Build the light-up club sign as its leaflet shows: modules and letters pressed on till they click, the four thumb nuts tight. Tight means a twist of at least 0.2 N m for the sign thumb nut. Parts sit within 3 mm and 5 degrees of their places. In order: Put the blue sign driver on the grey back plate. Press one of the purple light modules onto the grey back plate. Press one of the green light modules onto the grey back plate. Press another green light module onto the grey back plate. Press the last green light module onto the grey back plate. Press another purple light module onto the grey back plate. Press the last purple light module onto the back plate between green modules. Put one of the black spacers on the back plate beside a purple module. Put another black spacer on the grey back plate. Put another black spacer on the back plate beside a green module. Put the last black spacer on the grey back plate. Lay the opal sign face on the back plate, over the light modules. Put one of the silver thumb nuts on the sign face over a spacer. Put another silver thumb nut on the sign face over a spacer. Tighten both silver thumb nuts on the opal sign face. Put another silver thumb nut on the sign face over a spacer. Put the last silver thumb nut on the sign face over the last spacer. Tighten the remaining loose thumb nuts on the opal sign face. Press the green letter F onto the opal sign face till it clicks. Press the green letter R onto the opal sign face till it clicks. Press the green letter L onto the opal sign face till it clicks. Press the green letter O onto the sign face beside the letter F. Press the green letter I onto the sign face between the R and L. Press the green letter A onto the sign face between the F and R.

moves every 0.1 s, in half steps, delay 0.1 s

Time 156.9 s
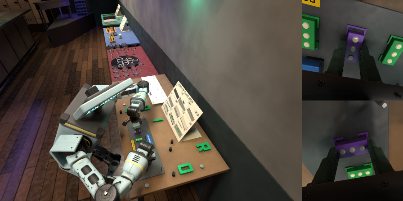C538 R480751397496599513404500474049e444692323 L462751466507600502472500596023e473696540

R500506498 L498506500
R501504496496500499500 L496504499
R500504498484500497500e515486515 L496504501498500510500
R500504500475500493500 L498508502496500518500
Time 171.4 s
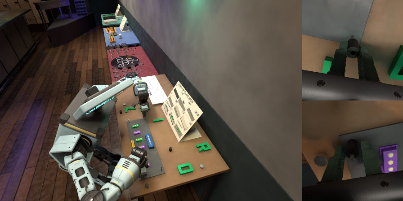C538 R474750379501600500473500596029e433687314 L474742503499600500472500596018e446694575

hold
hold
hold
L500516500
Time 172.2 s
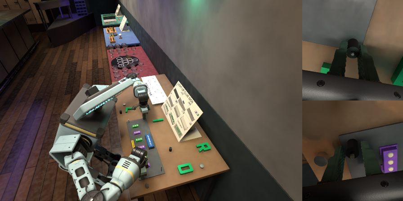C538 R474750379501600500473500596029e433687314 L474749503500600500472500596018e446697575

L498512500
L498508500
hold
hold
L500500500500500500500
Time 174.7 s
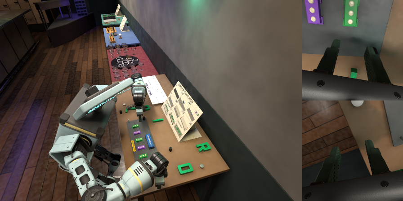C538 R503737357500600500494500600042e438683318 L465737484500600501492499600041e462691559

R580504441500514498500 L476504440498516500500
R570510447498514500500 L475508446500516502500
R558504459498512498500 L480502457500514500500
R538502473498508498500 L488502471498508500500
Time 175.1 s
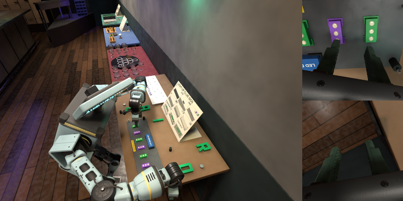C538 R519738345500600501505499600042e446685325 L460738471499600501505499600041e470690546

R517502487 L495500487498504500500
R505500497
hold
hold
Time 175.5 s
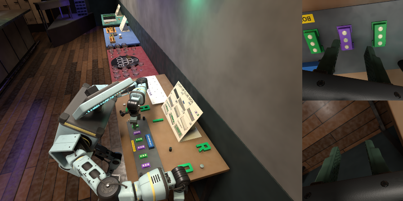C538 R523738342501600500507500600042e447685327 L459738469500600500507500600041e471690545

B499501502
B495506509
B489512521
B483519534
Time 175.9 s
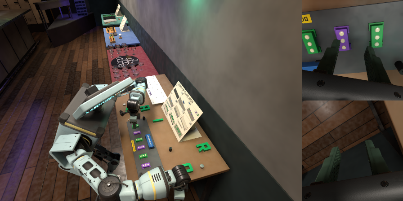C538 R524738352501600500503500600042e448685332 L455738476500600500503500600041e466690550

B477525543
B473529550
B471531554
B471531555
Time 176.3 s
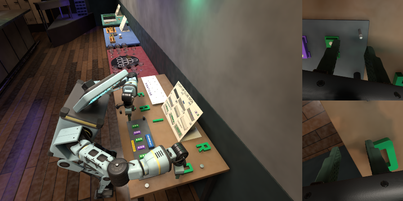C538 R526738390501600500487500599042e454685357 L438738502500600500487500599041e439690576

B473529551
B476526546
B480521538
B486515527
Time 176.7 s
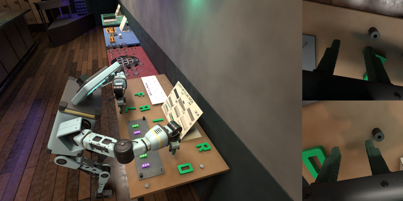C538 R522738423501600500474500597042e456685382 L420738522500600500475500597041e409690596

B493508515
hold
hold
hold
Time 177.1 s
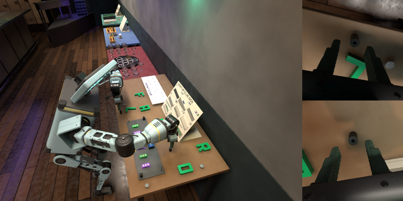C538 R522738426501600500473500596042e456685386 L419738523500600500473500596041e404690599

hold
hold
hold
hold
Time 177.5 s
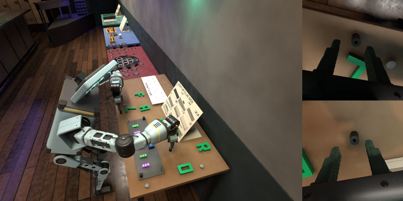C538 R522738426501600500473500596042e456685386 L419738523500600500473500596041e404690599

R505530503 L506530511
R511558506 L508558520
R509562504 L505560515
R504546501 L503546507
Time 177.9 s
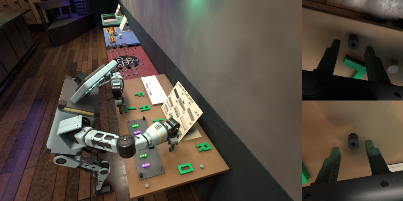C538 R524749427500600500473500596042e457689387 L420748526499600500473500596041e402696601

R498530500 L500530500
R498520500 L500520498
R500510500 L500510500
L500504500
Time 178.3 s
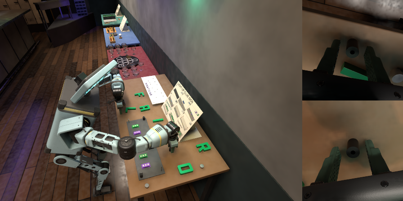C538 R523752427501600500473500596042e457692387 L420752526500600500473500596041e402699602

hold
R500500500
R500500500500502500460 L500500500500500500460
R500500500500502500460
R500500500500500500464
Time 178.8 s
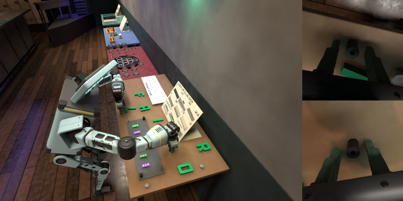C538 R524752427501600500474500596022e457692387 L420752526500600500473500596023e402700601

hold
R500498500 L500496500
R498484498 L500482500
R496466491 L500466498
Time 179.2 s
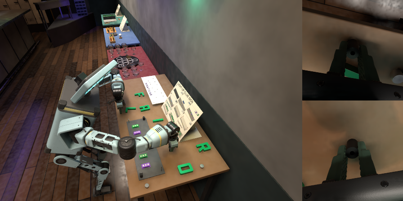C538 R523752427501600500473500596019e457691387 L420752526500600500473500596019e402699602

R488452471e484472470 L509450488
R478446448 L520438472
R471446433 L534440452
R465450421 L546448438e551460441
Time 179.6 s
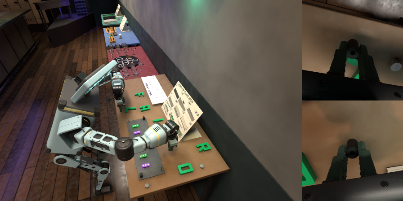C538 R520741419501600500473500596019e452686378 L423740522500600500473500596019e408692596

R464452417 L549456431
R464456417 L552462427
R463464415500500500500 L552468425
R463474415 L554476425
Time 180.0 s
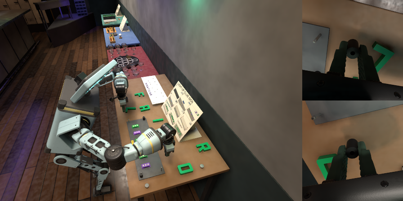C538 R511730398501600501473500596019e442684363 L435730504499600500473500596019e419685579

R468490428 L546494436
R476510446 L532512454
R488520471 L517522477
R495522493 L505522495
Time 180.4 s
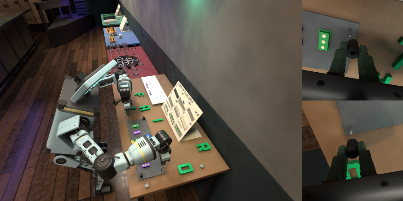C538 R506731386501600501473500596019e435686356 L442730494499600500473500596019e424686568

R500516502 L502516502
R500508500 L500510502
hold
R500502500
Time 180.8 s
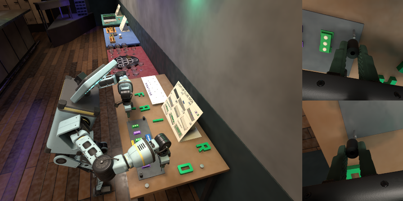C538 R505733386501600500473500596019e435687355 L443733494500600500473500596019e424687569

hold
hold
R501512506 L498514502
R500526512 L495528503
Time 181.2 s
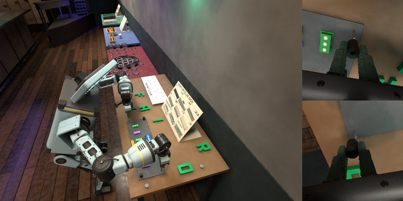C538 R505735386501600500473500596019e435687356 L442734494500600500473500596019e424688569

R500524508 L495526503
R501514504 L498516502
R500512500e498496500 L500514500e500498502
R498516500 L500516500e500500502
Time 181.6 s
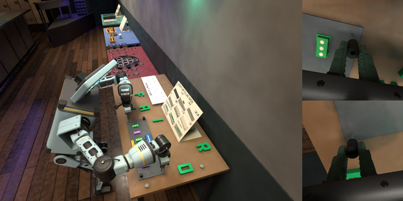C538 R505739388501600500473500596019e435688356 L442739494500600500473500596019e424690570

R500516500 L500516500
R500516500 L500516500
R500512500 L500512500
hold
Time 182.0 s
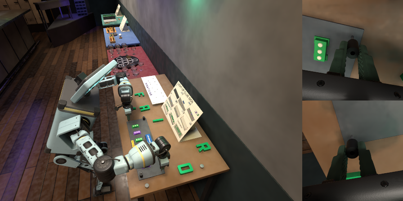C538 R505741388501600500473500596019e435688356 L442742494500600500473500596019e424691570

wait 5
L502500498
hold
hold
hold
R500500500 L502516500
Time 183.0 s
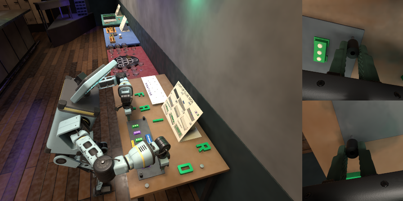C538 R505741388501600500473500596019e435688356 L442743494500600500473500596019e424691570

R500496500 L502532500
R502496500 L502532500
L502526500
L502520500
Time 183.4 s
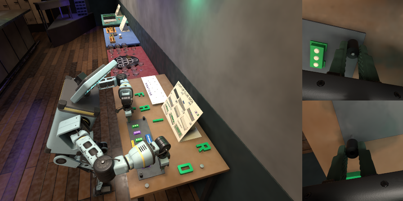C538 R505741388501600500473500596019e435688356 L442749494499600500473500596019e424695570

L502512500
hold
hold
L502502500500500500515
R500500498 L502502498500500500510
